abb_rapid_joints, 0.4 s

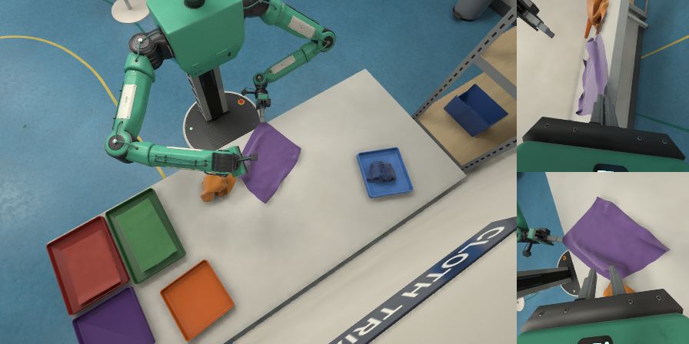R joints 82 40 -80 91 110 -79 -26, 608 -127 960, -16 47 -87, 94 -19 -28, 24. L joints 40 50 -106 132 -51 -63 15, 399 89 790, 84 -47 -26, -30 0 -96, 2. Torso joints 598. Base. Camera 1021 -304 2015, -31 18 -94, 53 85 -1
T_ROB_R: MoveAbsJ [81.9,40.4,-80.4,91.0,109.7,-79.0,-26.3], vmax, fine, tool0;
T_ROB_R: g_MoveTo 24.3;
T_ROB_L: MoveAbsJ [40.0,49.9,-106.0,131.7,-51.5,-63.2,15.1], vmax, fine, tool0;
T_ROB_L: g_MoveTo 1.6;
Set_torso [597.8];
Set_base [0.0,0.0,0.0];

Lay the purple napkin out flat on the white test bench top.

T_ROB_R: MoveAbsJ [81.0,43.8,-79.2,96.1,107.9,-73.4,-22.0], vmax, fine, tool0;
T_ROB_R: g_MoveTo 29.3;
T_ROB_L: MoveAbsJ [50.3,51.2,-103.4,136.6,-26.0,-60.2,11.3], vmax, fine, tool0;
T_ROB_L: g_MoveTo 0.3;
Set_torso [594.2];
Set_base [0.0,0.1,0.0];
